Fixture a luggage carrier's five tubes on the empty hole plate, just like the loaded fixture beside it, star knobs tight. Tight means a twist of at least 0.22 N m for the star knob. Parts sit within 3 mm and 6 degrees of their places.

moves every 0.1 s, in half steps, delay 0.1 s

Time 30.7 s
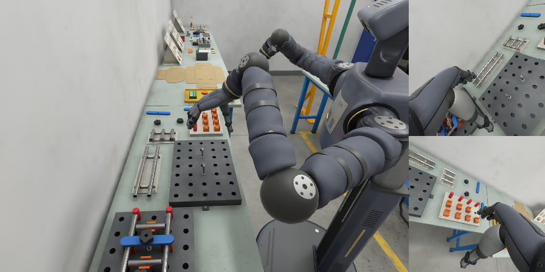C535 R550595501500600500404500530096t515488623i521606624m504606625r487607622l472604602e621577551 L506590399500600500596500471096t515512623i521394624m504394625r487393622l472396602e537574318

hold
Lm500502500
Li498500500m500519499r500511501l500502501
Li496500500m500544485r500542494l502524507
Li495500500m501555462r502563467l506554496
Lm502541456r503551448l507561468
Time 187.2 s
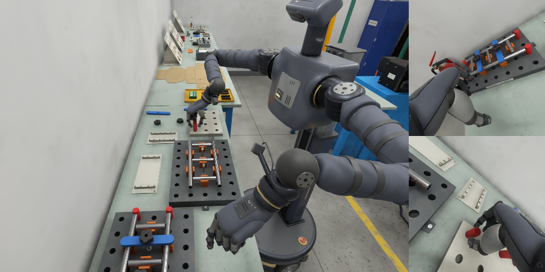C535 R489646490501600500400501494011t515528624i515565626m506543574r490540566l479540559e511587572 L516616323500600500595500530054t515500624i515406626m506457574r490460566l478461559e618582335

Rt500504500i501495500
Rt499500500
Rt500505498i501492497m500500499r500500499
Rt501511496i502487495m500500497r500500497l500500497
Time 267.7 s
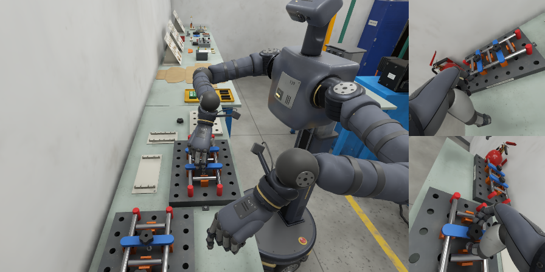C535 R501636409500600501477501403045t515517624i524577625m507576625r490540566l478539560e498593512 L516616323500600500595500531054t515500624i515406626m506457574r490460566l478461559e618582335

R500500500498414498500
R500500500498428500500
R500500500498460500500
hold
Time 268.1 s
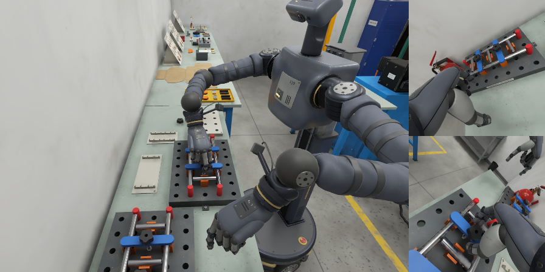C535 R501636409500600500536500407045t515517624i524577625m507576625r490540566l478539560e499595509 L516616323500600500595500531054t515500624i515406626m506457574r490460566l478461559e618582335

hold
Rt500505500i500495500m500495500
hold
Rt500505500i500495500m500495500
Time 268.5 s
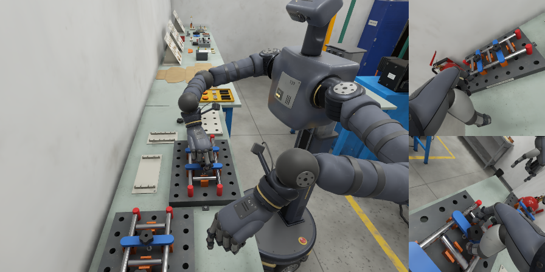C535 R501636409500600499541499409044t515518624i524576625m507575625r490540566l478539560e499596508 L516616323500600500595500531054t515500624i515406626m506457574r490460566l478461559e618582335

Rt500504500i500495500m500495500
Rt500504500i500495500m500495500
Rt500504500i500495500m500495500
Rt500499500i500495500m499500500
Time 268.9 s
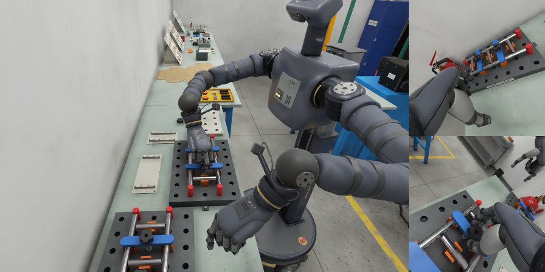C535 R501636409500600499541499409031t515523624i524569625m507569626r490540566l478539560e499596508 L516616323500600500595500531054t515500624i515406626m506457574r490460566l478461559e618582335

Rt500507498i499497499m500496498l501500499
Rt501518496i498493498m500492497r500500497l501500497
Rt502521494i498491497m500490496
R500498500500506500500t502517496i499492498m499492498r500500497l501500497
R500498500502522500500t502517495i499491497m499491497r500500497l501501497
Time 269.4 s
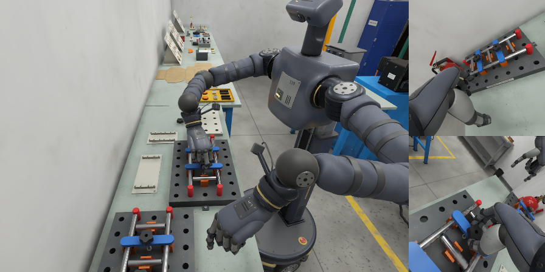C535 R501636409500600500540499409028t515525624i524567625m506568625r490540563l479539557e499596508 L516616323500600500595500531054t515500624i515406626m506457574r490460566l478461559e618582335

R500498500502542500500t502518495i499490497m500490497e493486524
R500500500500564500500t503521494i498489497m500489496r500500497l500500498
R500500500500580502500t506524493i498489497m500488496r500501497l500500498e495492522
R498498502500588500500t508525492i498489497m499487495l500500498
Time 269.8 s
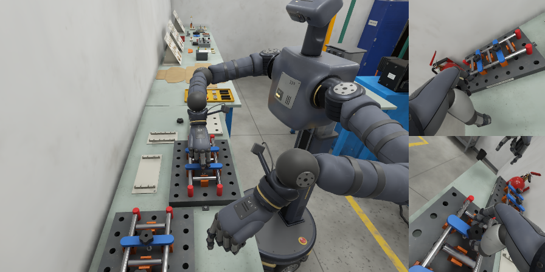C535 R501636409500600500505500400026t511526624i524566625m507567625r490540560l479540554e498593512 L516616323500600500595500531054t515500624i515406626m506457574r490460566l478461559e618582335

R498498500500590500500r500501498l500501498
R498500500500592500500t511524493r500501498
R498498500500596500500
R498498502500598500500t514525492i497489497r499501499l500501499
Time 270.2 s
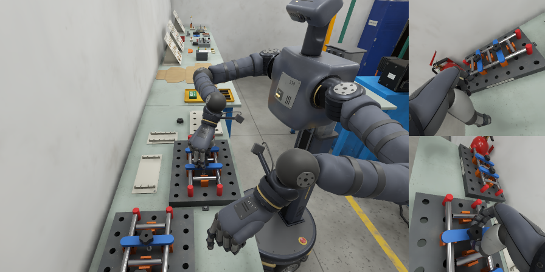C535 R501636409501600500442500419026t508526624i525566625m506568625r490541557l479540552e498593510 L516616323500600500595500531054t515500624i515406626m506457574r490460566l478461559e618582335

R498498500500598502500
R498498502500598502500t517525492r500501499l500501499e527498417
R498500504502596500500e525468419
R496500508502578500500i497491497m499483493r500501499e518446435
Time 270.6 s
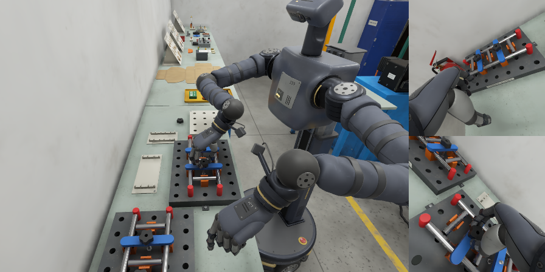C535 R501636408500600499403500476026t509527623i525564625m507570626r490542556l478542551e502595495 L516616322500600500595500531054t515500624i515406626m506457574r490460566l478461559e618582335

R498498510502556500500e516462455
R498498510502532500500t518525492m498481493e511484474
hold
Rt520525492
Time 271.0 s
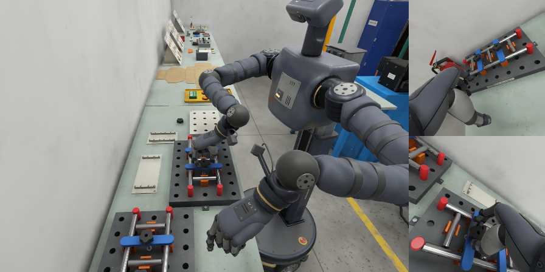C535 R501636408499600499400499508025t508527623i525563625m508571626r490543556l478542551e506587485 L516617322500600500595500531054t515500624i515406626m506457574r490460566l478461559e618582335

hold
hold
R500500506
R500500502500500500500t513521494i497493497m499485494
Rt507508499i499497499m500494498
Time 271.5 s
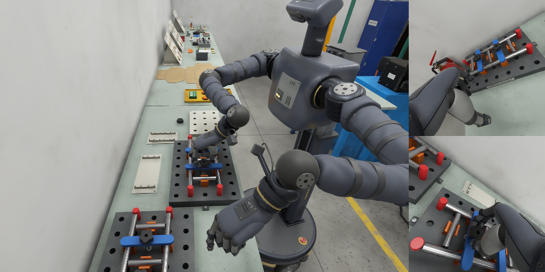C535 R501636408499600500400499508025t508527623i526563625m506570626r490543556l478542551e506587484 L516616322500600500595500531054t515500624i515406626m506457574r490460566l478461559e618582335

Rt500499500i500501500m500501500
R500500502t501498500i500502500m500502500
Rt501497500i500504500m500503500
Rt501497500i500505500m500504500 L502500502
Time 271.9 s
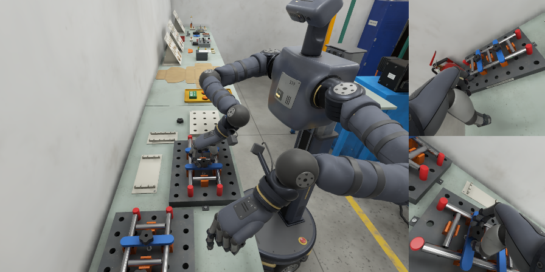C535 R501636408499600499400499508029t507525623i526564625m506572626r490543556l478542551e506587484 L516616323500600500595500531054t515500624i515406626m506457574r490460566l478461559e618582335

Rt504494500i500509500m500504499r500498503l500499501
Rt505496501i498507501m500500499r500498506l501498505
Rt505498501r500499504l500498504
Rt504500500r500501505l501499506
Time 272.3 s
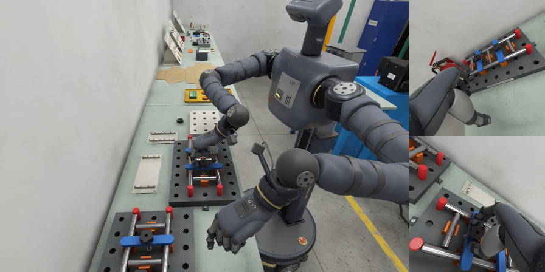C535 R501636408499600500400499508040t511519624i526573625m506576625r490541558l478540552e506587484 L516616323500600500595500531054t515500624i515406626m506457574r490460566l478461559e618582335

R502498500t502498500i499503500m500502500r500500505
R498474510l501500504e492466510 L498498502
R493450522500498500500t501498500r500499503l500500502e485448519
R484454553500494500500e470446555
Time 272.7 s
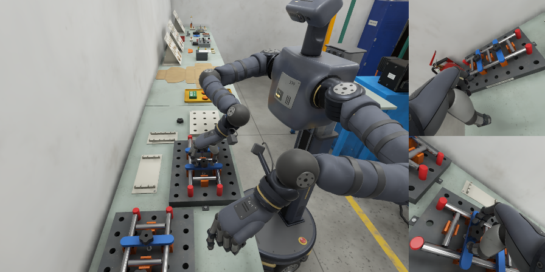C535 R501634408499600500400499508044t514518624i524576625m506576625r490541565l479539558e506584485 L516616323500600500595500531054t515500624i515406626m506457574r490460566l478461559e618582335

R475476589500490500500e461454593
R466490607500488498500e462474611
R466496609500486498500e470488619
R468500607502486498500e480496619
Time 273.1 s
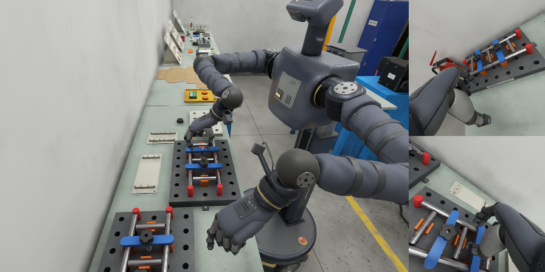C535 R496627425499600499400499502045t515517624i524577625m506577625r490540566l479539559e498575502 L516616323500600500595500531054t515500624i515406626m506457574r490460566l478461559e618582335

R468500605502486500500e489494624
R468500605500486500500e499498628
R468498607500486500500 Le502498500
R468500607502486498500
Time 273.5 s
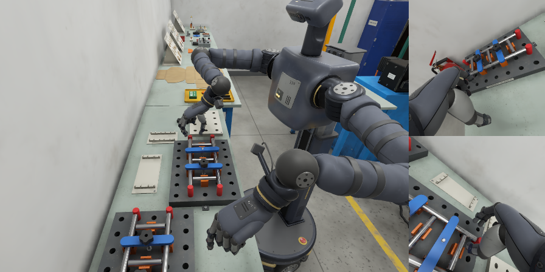C535 R489627448499600499400499491045t515517624i524577625m506577625r490540566l479539559e496574530 L516616323500600500595500531054t515500624i515406626m506457574r490460566l478461559e618582335

R468502607502486498500
R466498605500486500500
R468500605500486500500
R468500607500486500500
